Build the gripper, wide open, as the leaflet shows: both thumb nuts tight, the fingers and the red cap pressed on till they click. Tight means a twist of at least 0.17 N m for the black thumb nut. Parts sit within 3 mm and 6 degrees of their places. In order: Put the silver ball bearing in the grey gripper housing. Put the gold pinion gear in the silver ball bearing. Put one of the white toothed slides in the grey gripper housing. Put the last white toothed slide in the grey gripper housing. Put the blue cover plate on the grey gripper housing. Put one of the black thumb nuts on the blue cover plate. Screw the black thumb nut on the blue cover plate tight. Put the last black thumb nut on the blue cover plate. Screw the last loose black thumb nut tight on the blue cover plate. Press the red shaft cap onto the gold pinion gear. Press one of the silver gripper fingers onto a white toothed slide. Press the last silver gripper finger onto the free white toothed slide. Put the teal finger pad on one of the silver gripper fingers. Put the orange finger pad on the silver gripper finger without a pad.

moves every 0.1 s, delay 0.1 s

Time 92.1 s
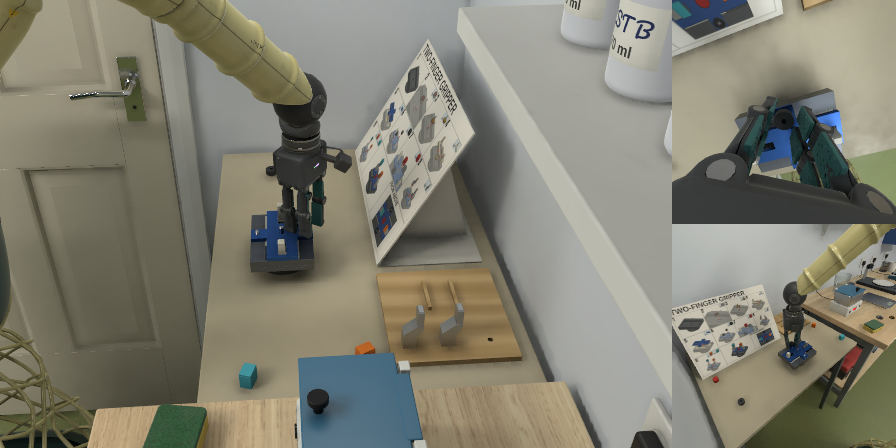C535 R484685519500600500467500406030e423548451

R500500500500450500500e521518465
R500500501500449500500
R500500500500450501500
R500500500500450500500e518522471
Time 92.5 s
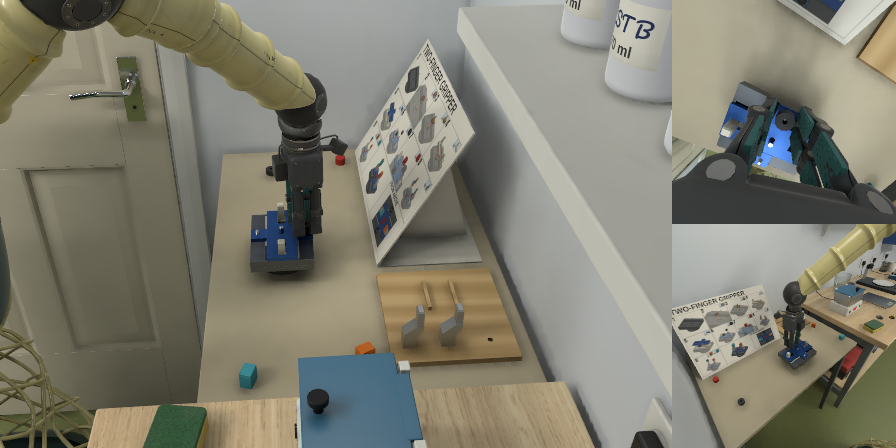C535 R484685519500600500543500410030e432556437

R500500501500450500500
R500500500500449500500e517523475
R500500500500449500500
R499501500500450500500e514523479
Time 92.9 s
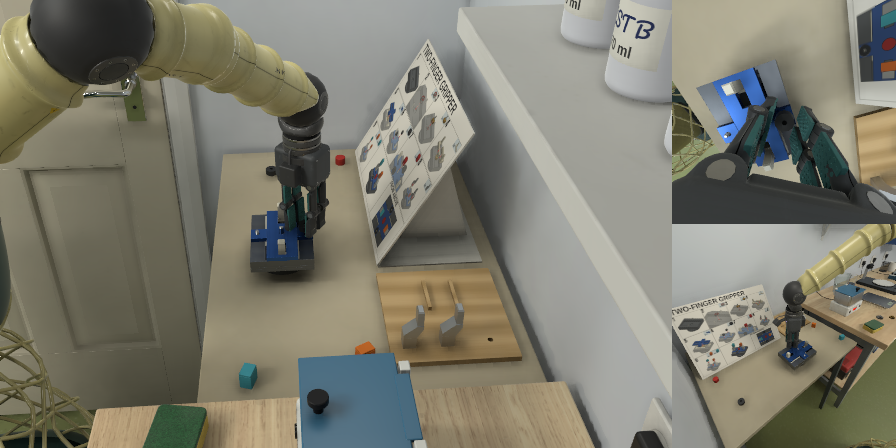C535 R484685519500600500594500466030e439566426

R499500501500450500500
R500500500500450500500e512523482
R500500500500449500500
R500500500500449500500e511522485
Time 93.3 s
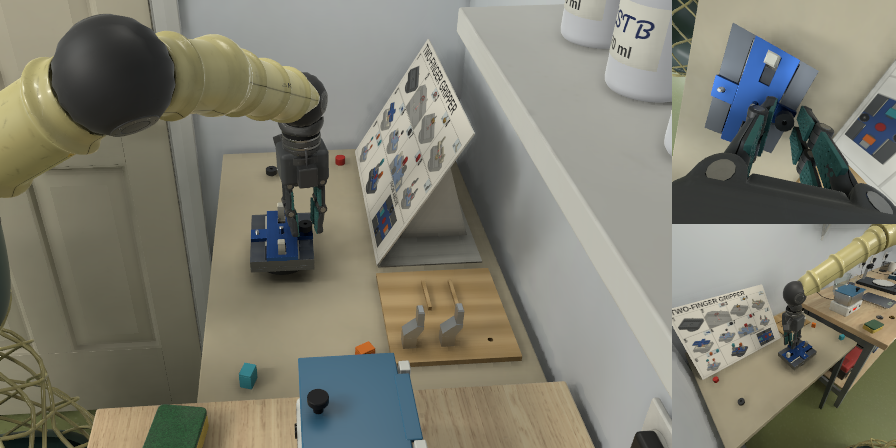C535 R484685519500600500594500533030e443573419

R500500500500450500500
R500500501500450500500e509520488
R499500501500450500500
R499501500500450500500e507519491
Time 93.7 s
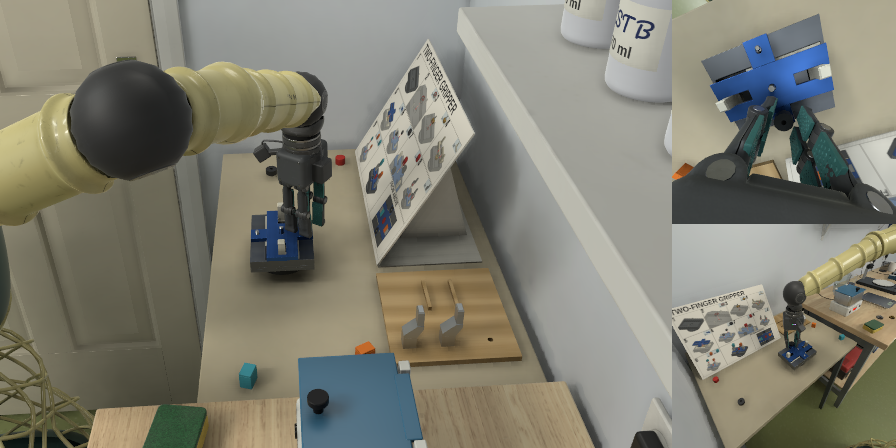C535 R484685519500600500535500594030e448584412

R500500500500450500500
R500500500500449500500e507519492
R499500500500449500500
R500501500500457500500e505515494
